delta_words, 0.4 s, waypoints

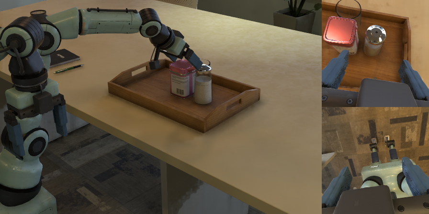R -270 502 846, 0 100 0, -70 0 -72, 94. L 61 558 1402, 49 72 48, 70 0 -72, 94. Camera 747, -2 46 89, 100 3 0

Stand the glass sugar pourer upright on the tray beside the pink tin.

R right 0 L left 41 up 38 near 47 tipnear 5 cw 3 tipleft 5
